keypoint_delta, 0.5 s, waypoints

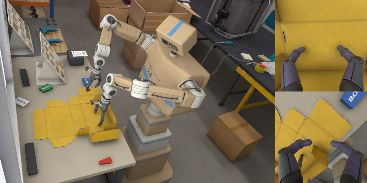R -82 1073 1267, -8 100 -5, 57 9 82, 48, tips 0 -33 131, 0 32 131. L -16 1124 1063, -20 98 -8, -36 0 93, 93, tips 0 55 146, 0 -55 146. Base. Camera 1942, 13 62 77, 98 -21 0

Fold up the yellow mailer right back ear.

R464511496518497488466499488t500504499i500496500 L502512496506499489495501517t500495501i500505503 B500500500
